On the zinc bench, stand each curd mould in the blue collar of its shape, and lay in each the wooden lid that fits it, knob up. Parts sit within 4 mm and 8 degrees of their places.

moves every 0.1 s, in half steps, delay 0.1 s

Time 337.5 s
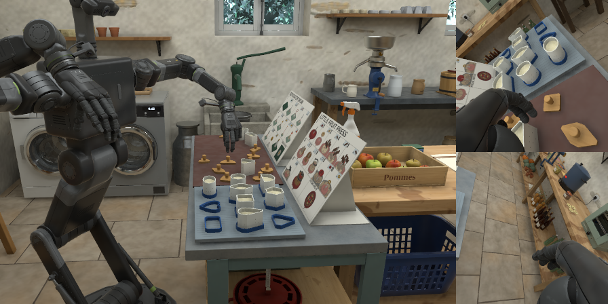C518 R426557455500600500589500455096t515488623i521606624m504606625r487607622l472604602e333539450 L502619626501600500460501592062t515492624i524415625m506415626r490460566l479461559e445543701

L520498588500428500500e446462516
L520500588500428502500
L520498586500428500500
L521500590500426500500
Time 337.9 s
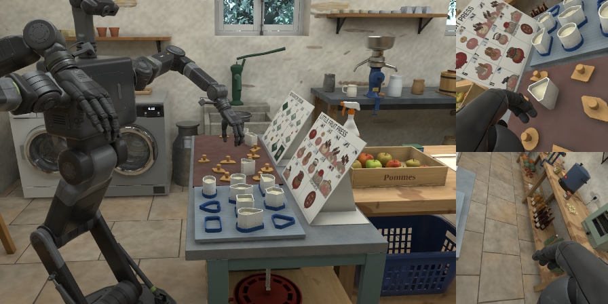C518 R426557455500600500589500455096t515488623i521606624m504606625r487607622l472604602e333539450 L506619642501600500425501566062t515492624i524415625m506415626r490460566l479461559e434535704

L520498588500426500500
L520498588500428500500
L518498588500428500500e473512507
L519500590500426500500e477516508
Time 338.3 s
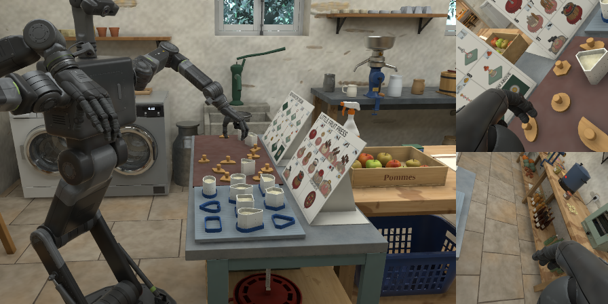C518 R426557455500600500589500455096t515488623i521606624m504606625r487607622l472604602e333539450 L509619660501600500402501520062t515492624i524415625m506415626r490460566l479461559e428534705

L518500588500426502500
L518498588500426502500
L518500586500428500500
L516500587502428500500
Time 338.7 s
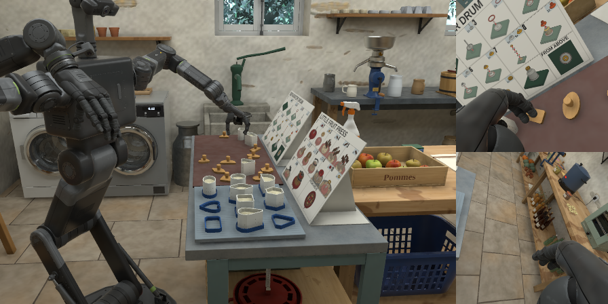C518 R426557455500600500589500455096t515488623i521606624m504606625r487607622l472604602e333539450 L512619679500600499405500469062t515492624i524415625m506415626r490460566l479461559e427536706

L516500589502426501500
L516498589500426502500
L514500587500428500500
L514498587500428500500
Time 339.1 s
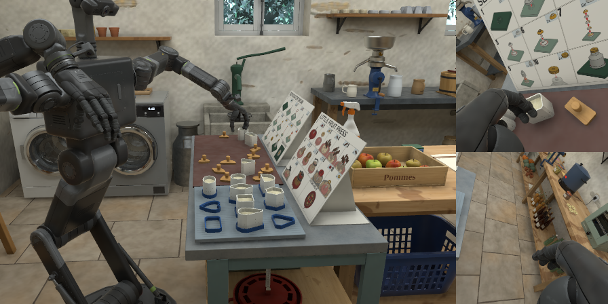C518 R426557455500600500589500455096t515488623i521606624m504606625r487607622l472604602e333539450 L515619698500600500433500426062t515492624i524415625m506415626r490460566l479461559e431539705

L514498587502428500500
L512498590502428501500
L512500590500428502500
L511500586500428500500
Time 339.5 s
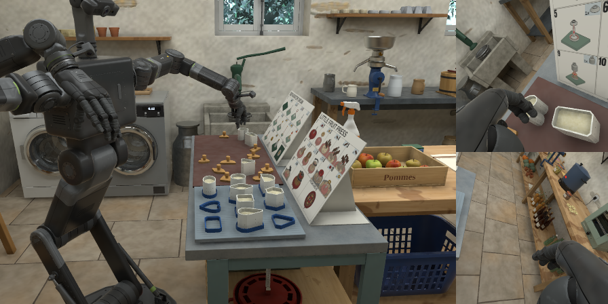C518 R426557456500600500589500455096t515488623i521606624m504606625r487607622l472604602e333539450 L517619716500600500478500402062t515492624i524415625m506415626r490460566l479461559e440543703

L510502582502432500500
L508504574502440501500
L507506562500448502500
L505512544502462500500
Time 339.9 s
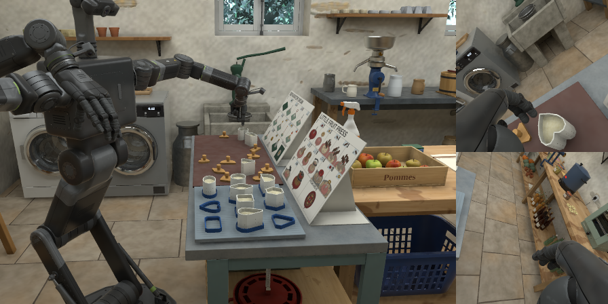C518 R426557456500600500589500455096t515488623i521606624m504606625r487607622l472604602e333539450 L519620733500600499524500403062t515492624i524415625m506415626r490460566l479461559e452549698

L502524526502478500500
L501524512502490500500
hold
hold
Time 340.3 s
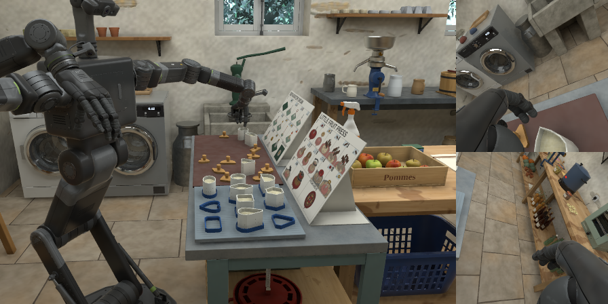C518 R426557456500600500589500455096t515488623i521606624m504606625r487607622l472604602e333539450 L520624738500600500538500408062t515492624i524415625m506415626r490460566l479461559e457552695

hold
hold
hold
L500498494
hold
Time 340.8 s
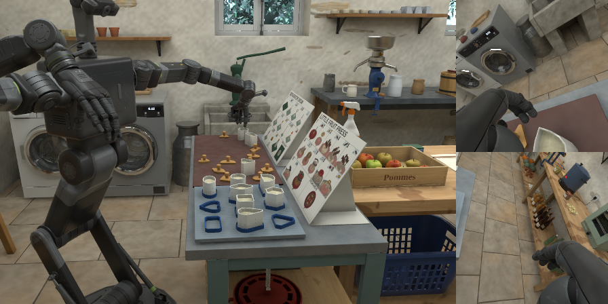C518 R426557456500600500589500455096t515488623i521606624m504606625r487607622l472604602e333539450 L520624738500600500538500408062t515492624i524415625m506415626r490460566l479461559e457552695

hold
hold
L501504496
L503514495
L503524495
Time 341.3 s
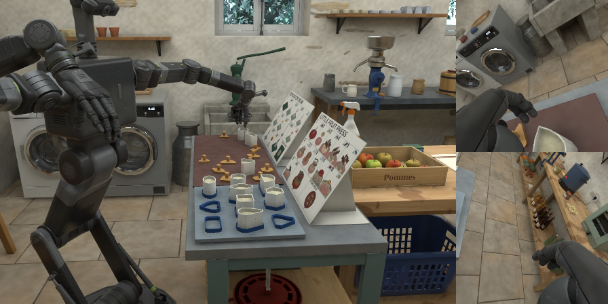C518 R426557456500600500589500455096t515488623i521606624m504606625r487607622l472604602e333539450 L520625737500600500538500408062t515492624i524415625m506415626r490460566l479461559e457552694

L501528498t500497500i500503500m500503500
L500530498t500491500i500508500m500509500
L500528498t500488500i500512500m500512500
L500520498t500489500i500512500m500512500
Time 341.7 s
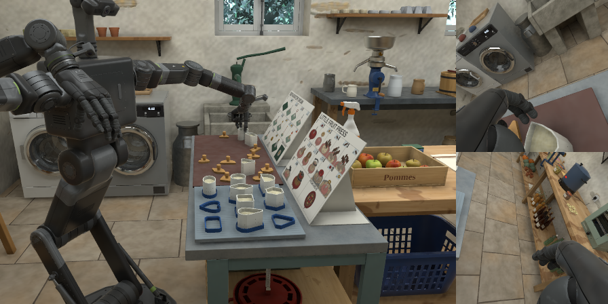C518 R426557456500600500589500455096t515488623i521606624m504606625r487607622l472604602e333539450 L520632737500600500538500408051t515486624i524420626m506421626r490460566l479461559e459555693

L500512498t500490500i500512500m500513500
L501506496t501498499i499501499m500501499
L501506496t501490498i498502499m500503498r500500498l500500498
Lt501482496i498505498m500505497r500500497
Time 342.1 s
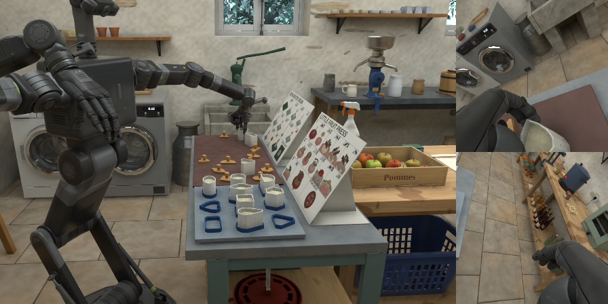C518 R426557455500600500589500455096t515488623i521606624m504606625r487607622l472604602e333539450 L520634737500600500538500408042t515483624i525426626m506427626r490460566l479461559e460555692

Lt501482497i498508499m500507498r500500497l501500497
Lt501481496i499510498m500509497r500500497
Lr500500497l501499498
Lr500500497l500500498
L501500498m500509498r500500497l500500498
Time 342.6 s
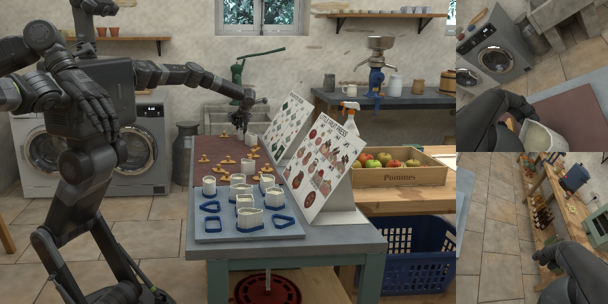C518 R426557455500600500589500455096t515488623i521606624m504606625r487607622l472604602e333539450 L520634737500600500538500408040t515481624i525427625m506427625r490460561l479460555e460555692

L501488498
L501470498r500499497l500499498
L500446500
L500430498
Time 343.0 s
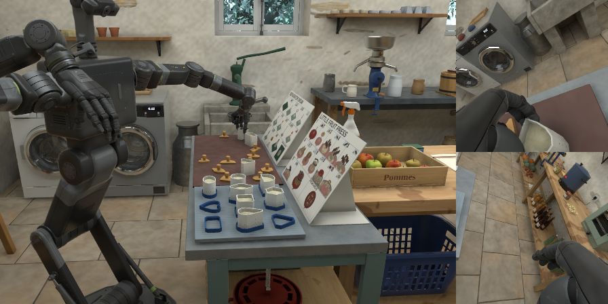C518 R426557456500600500589500455096t515488623i521606624m504606625r487607622l472604602e333539450 L521631737500600500538500408040t515481624i525427625m506427625r491460558l479460553e458553694

L498428499t502482497r499499499l500499499
L500438498
L500464498
L500486498r500498499l500499499
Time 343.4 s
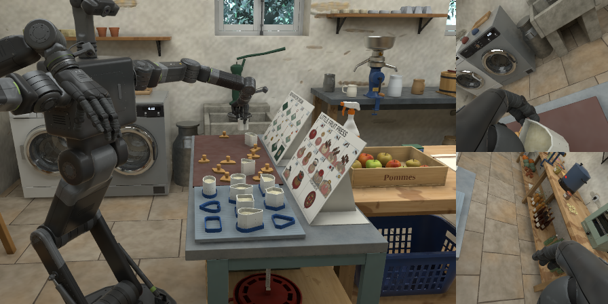C518 R426557455500600500589500455096t515488623i521606624m504606625r487607622l472604602e333539450 L520617737500600500538500408040t515481624i525427625m506427625r490459557l478459552e455550696

hold
hold
hold
L500492477500512500500
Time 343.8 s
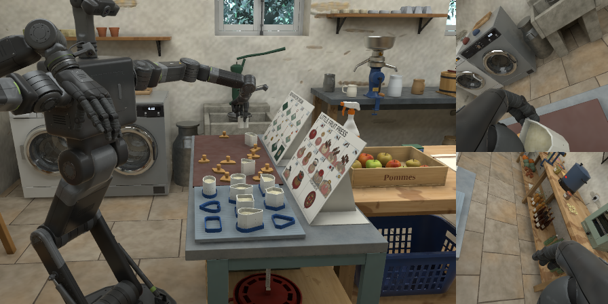C518 R426557456500600500589500455096t515488623i521606624m504606625r487607622l472604602e333539450 L520617737500600500538500408040t515481624i525427625m506427625r490457556l478458551e455550696

L501488456500528500500
L501482432500544500500
L499480416500554500500e449480527
L498482403500564500500e447484526
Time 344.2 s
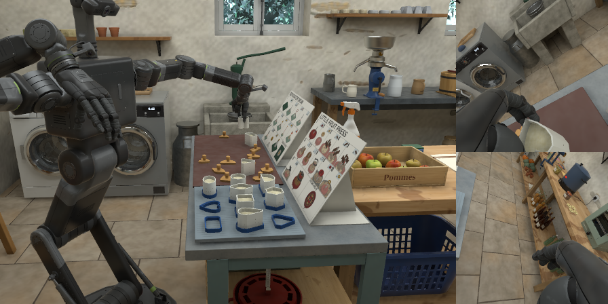C518 R426557455500600500589500455096t515488623i521606624m504606625r487607622l472604602e333539450 L520614723500600501506501400040t515481624i525427625m506427625r490457556l478458551e447546700

L498488395500570500500
L498492393498570500500
L497496391498570500500
L498496395498570500500
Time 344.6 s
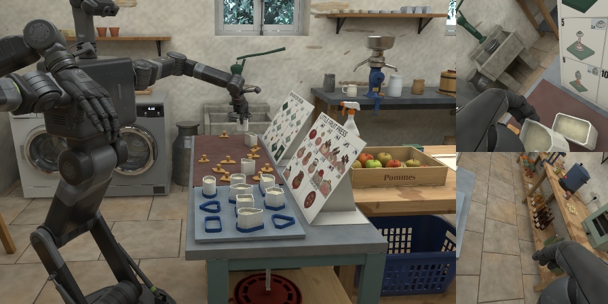C518 R426557456500600500589500455096t515488623i521606624m504606625r487607622l472604602e333539450 L520613704500600500463500407040t515481624i525427625m506427625r490457556l478458551e438543704

L496498394500572500500
L496498394500572500500t500481496
L494498394498570500500
L494498394498570500500e490500502
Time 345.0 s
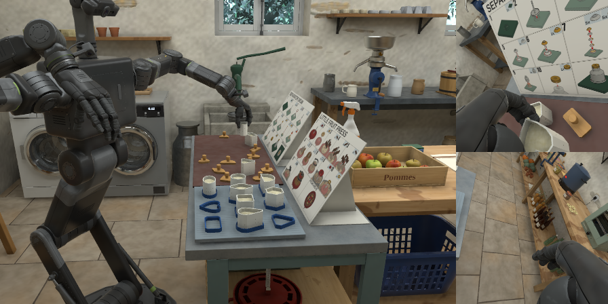C518 R426557455500600500589500455096t515488623i521606624m504606625r487607622l472604602e333539450 L519613680500600500419500442040t514481624i525427625m506427625r490457556l478458551e434541705

L492498395498570500500e494502501
L492498397498570500500e500502500
L490500395500572500500e506502499
L489498398500570500500
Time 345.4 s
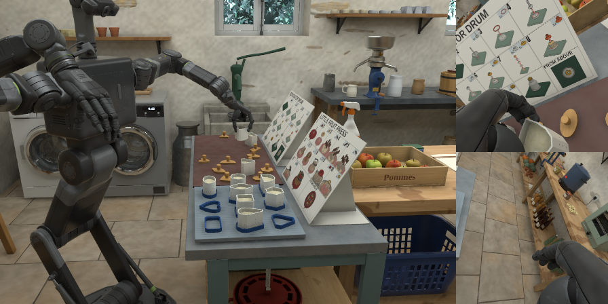C518 R426557455500600500589500455096t515488623i521606624m504606625r487607622l472604602e333539450 L517613659500600501401500489040t514481624i525427625m506427625r490457556l478458551e434541705

L488498396498570500500
L488498396498570500500t502482496i498510498
L488498396498572500500
L486500396500572500500
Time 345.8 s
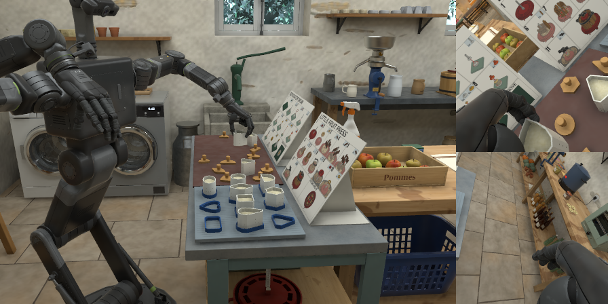C518 R426557455500600500589500455096t515488623i521606624m504606625r487607622l472604602e333539450 L514613640500600500405500532040t514481624i524427625m506427625r490457556l478458551e439542703

L485500399500570500500
L484498397500570500500
L482498397498570500500
L482498395498572500500
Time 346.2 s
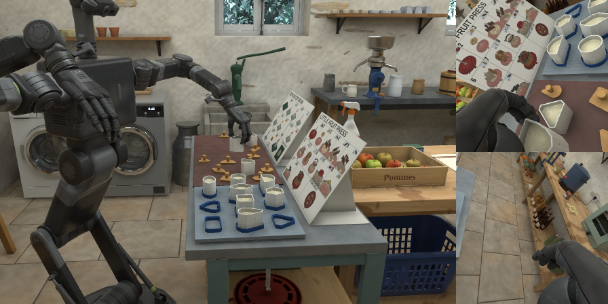C518 R426557455500600500589500455096t515488623i521606624m504606625r487607622l472604602e333539450 L511613619500600500432500574040t514481624i524427625m506427625r490457556l478458551e450547699

L481498400500572500500
L480498398500572500500
L479498400500570500500
L476498397500572500500e577532429
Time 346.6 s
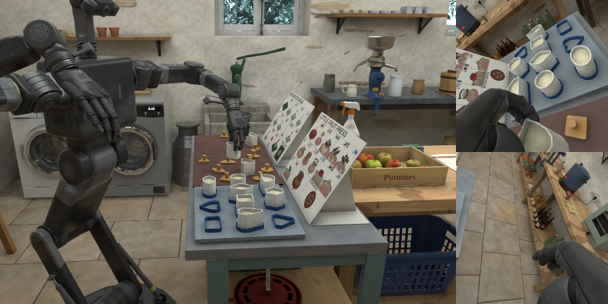C518 R426557455500600500589500455096t515488623i521606624m504606625r487607622l472604602e333539450 L506613596499600500482500598040t514481624i524427625m506427625r490457556l478458551e464555689

L476498397500572500500e578524418
L475498399500572500500e574528409
L473498400500570500500e569532398
L471498400498570500500e563524391
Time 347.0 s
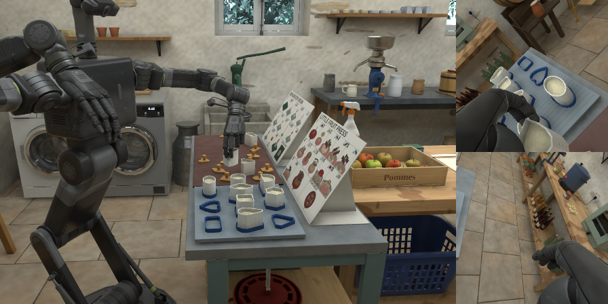C518 R426557455500600500589500455096t515488623i521606624m504606625r487607622l472604602e333539450 L501613578499600501527499596040t514481624i524427625m506427625r490457556l478458551e480561670

L473498400498570500500
L471498400500572500500
L469498401500572498500
L469500403500570498500
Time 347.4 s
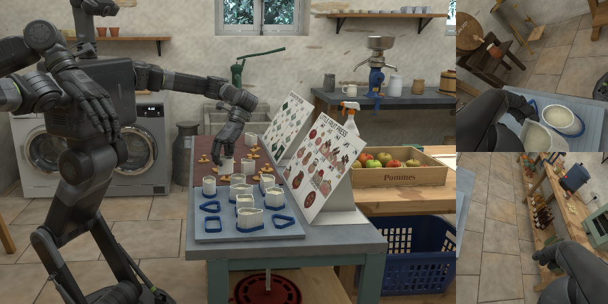C518 R426557455500600500589500455096t515488623i521606624m504606625r487607622l472604602e333539450 L495613557500600501570500571040t514481624i524427625m506427625r490457556l478458551e490565644

L467504403500570498500
L466510407500566500500e502500353
L468518415500562500500e489498360
L474530428500554498500
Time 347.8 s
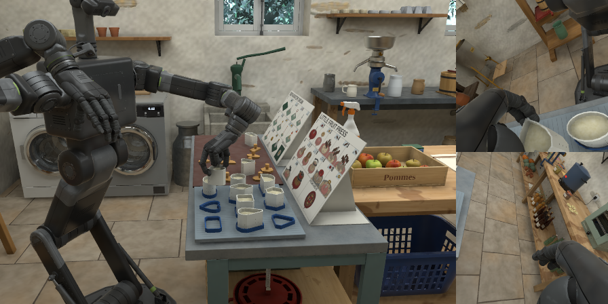C518 R426558455500600500589500455096t515488623i521606624m504606625r487607622l472604602e333539450 L488617535500600501597500526040t514481624i524427625m506427625r490457556l478458551e491565614

L478542444500542498500
L485548467500526498500
L493546487500512500500
L498528500
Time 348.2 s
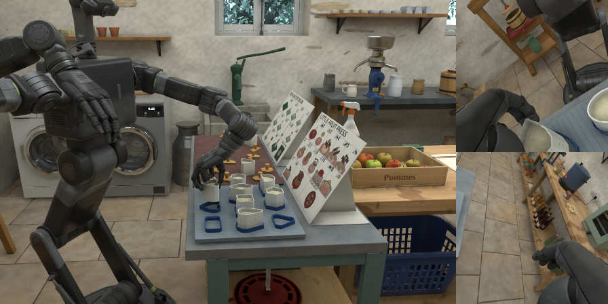C518 R426558455500600500589500455096t515488623i521606624m504606625r487607622l472604602e334539450 L486625529500600501599500510040t514481624i524427625m506427625r490457556l478458551e486569599

hold
hold
hold
Lt503482496i497510498m501509497
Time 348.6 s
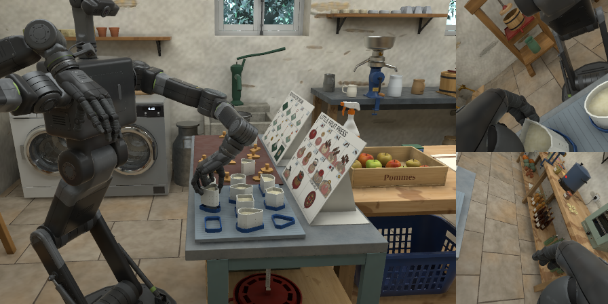C518 R426557455500600500589500455096t515488623i521606624m504606625r487607622l472604602e333539450 L486627529500600501600500510040t514481624i524427625m506427625r490457556l478458551e486570599

hold
L499498504
L500498508
hold
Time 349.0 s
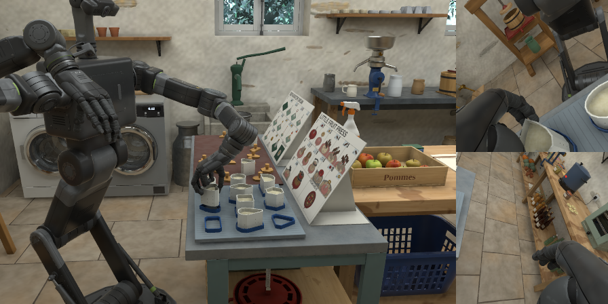C518 R426557455500600500589500455096t515488623i521606624m504606625r487607622l472604602e333539450 L486627529500600501599500510040t516482624i523426625m506427625r490457556l478458551e486570599

hold
hold
L498500500498504500500t500481497m501508498
L500502498498506499500
L500508498
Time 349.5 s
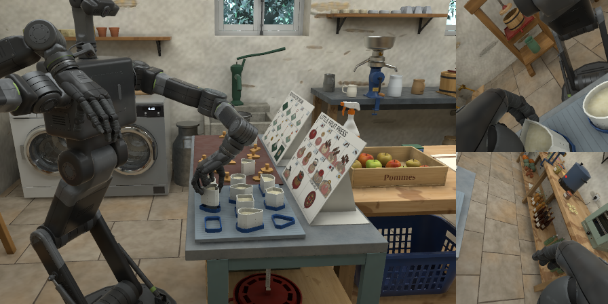C518 R426557455500600500589500455096t515488623i521606624m504606625r487607622l472604602e333539450 L486627529500600500600500509040t515482624i523426625m506427625r490457556l478458551e486570599

L500512500
L499516502
L499514504
L499512502
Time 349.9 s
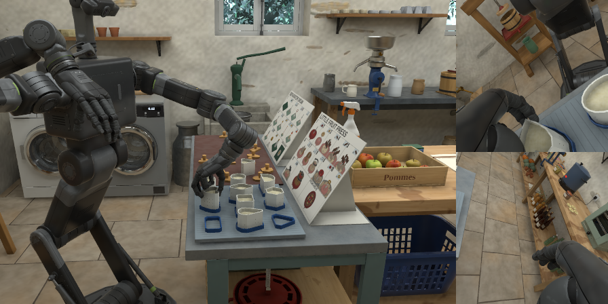C518 R426557455500600500589500455096t515488623i521606624m504606625r487607622l472604602e333539450 L486630529501600500600499508040t515482625i523426625m506427625r490457556l478458551e485572598

L499508502
L499504502
hold
hold
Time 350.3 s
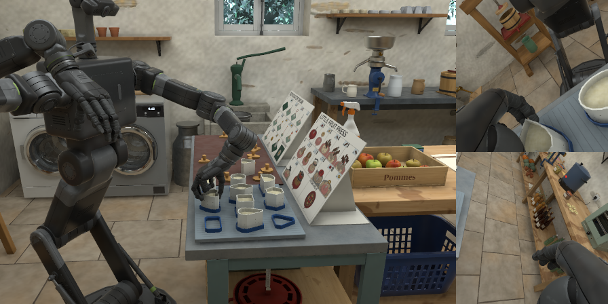C518 R426557455500600500589500455096t515488623i521606624m504606625r487607622l472604602e333539450 L486632529501600500600499508040t515482625i523426625m506427625r490457556l478458551e485572598

Lt500490498i499505499m500504499
Lt501500500i500500501m500501500
Lt500501500i500499500m500499500
Lt500501500i500499500m500498500
Lt500502500i500498500m500497500
Lt500502500i499497500m500497500
Lt500504500i499496500m500497500
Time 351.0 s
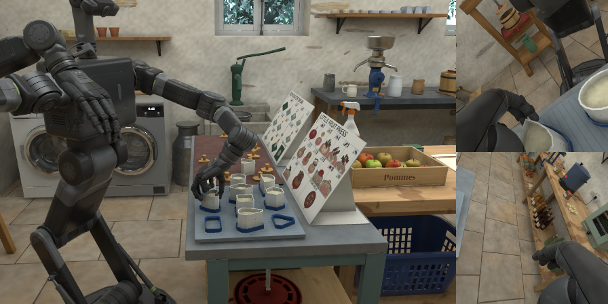C518 R426557455500600500589500455096t515488623i521606624m504606625r487607622l472604602e333539450 L486632529501600500600499507047t515485625i523422625m506423625r490457556l478458551e485572598

Lt500503500
Lt500501500i500499500m500498500r500502502l500501502
L499498502t500499500i501501500r500501504
L499484502t500501500i501498500m500497500r500503504l501502505
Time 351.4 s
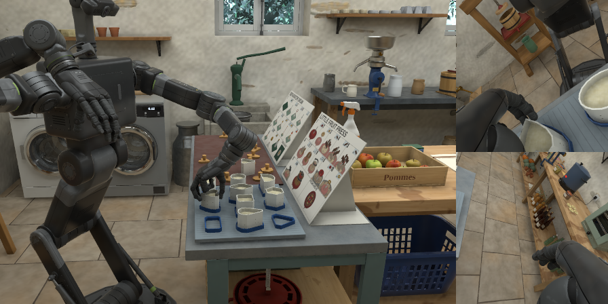C518 R426557455500600500589500455096t515488623i521606624m504606625r487607622l472604602e333539450 L486632529501600500600499508051t515487625i523421625m506421626r490458558l478459552e485572598

L499460504r500501506l501503504e509476504
L505444519500490500500t500502500i500497500m500498500r500500504l501502505
L512444548500476500500r500500504l500501504
L517456574500462500500l500500502
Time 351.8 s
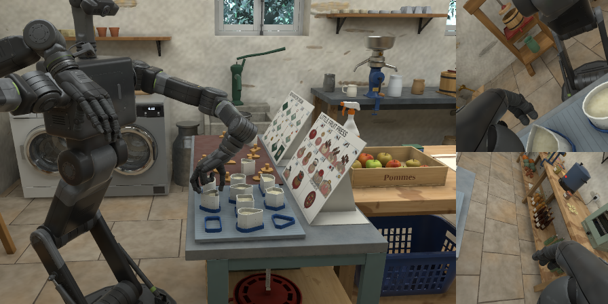C518 R426558455500600500589500455096t515488623i521606624m504606625r487607622l472604602e333539450 L487622535501600500598499518055t515489625i524418625m506418625r490460564l479461559e488568605

L520470586500456500500r500500502l500500501
L521484590500452502500e512496623
L521492590500452502500r500500501e502496623
L520494588500452502500e492496622
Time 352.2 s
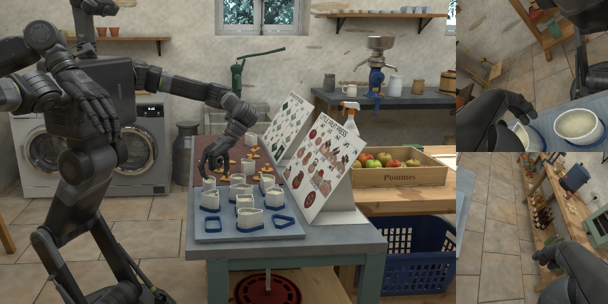C518 R426557455500600500589500455096t515488623i521606624m504606625r487607622l472604602e333539450 L491619550501600501589499546056t515489625i524418625m506418625r490459566l478461559e491567631

L520496588498452500500e483494620
L520498588498452500500
L519500590500452500500
L521498590500452500500
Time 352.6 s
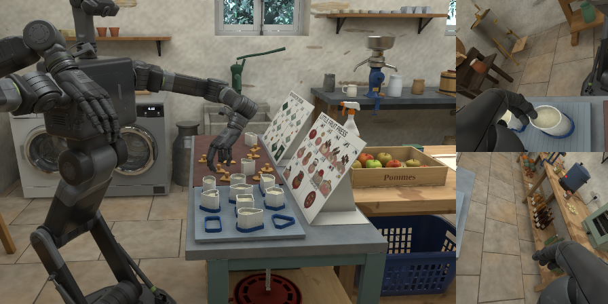C518 R426557455500600500589500455096t515488623i521606624m504606625r487607622l472604602e333539450 L495619568501600500568499573056t515489625i524418625m506418625r490460566l478461559e487566655

L523498589500452500500
L522500587500452502500
L520500588500452502500
L520498588500452500500
